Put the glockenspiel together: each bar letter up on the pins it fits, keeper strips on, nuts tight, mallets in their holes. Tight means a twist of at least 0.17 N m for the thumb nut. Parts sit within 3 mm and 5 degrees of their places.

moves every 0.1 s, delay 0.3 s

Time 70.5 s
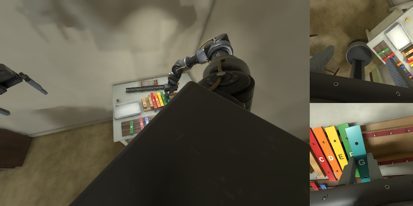C557 R526684388483598496596517523024e574568370 L381580303500600500566500575110e386507242 E451557

hold
hold
R499500500
R498501500
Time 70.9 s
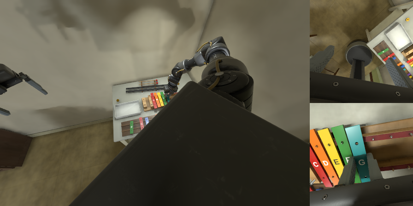C557 R527688388483599497596517523024e572571370 L381580303500600500566500575110e387507242 E451557

R497502500
R498502500
R499502500
R500503500
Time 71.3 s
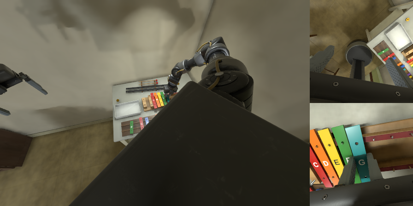C557 R526688388483599497596517523024e572571370 L381580303500600500566500575110e387507242 E451557

R500503500
hold
hold
hold
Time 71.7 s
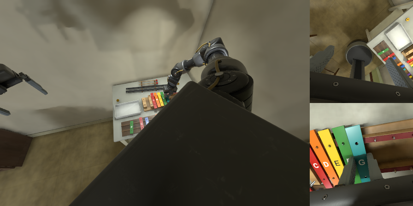C557 R526689389483599497596517523024e571572371 L381580303500600500566500575110e387507242 E451557

R500502500
R500501500
R500499500
R501498500
hold
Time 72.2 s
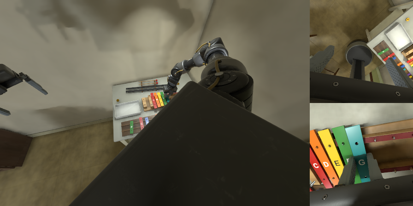C557 R526689389483599497596517523024e571572371 L381580303500600500566500575110e386507242 E451557

R501498499
hold
hold
hold
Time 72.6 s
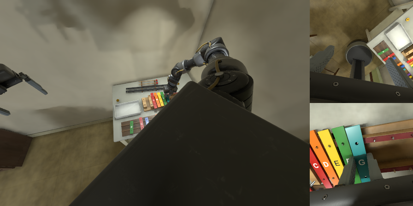C557 R526689388483599497596517523024e571571370 L381580303500600500566500575110e387507242 E451557

R500500500
R501501500
R501502500
R500503500
R500503500
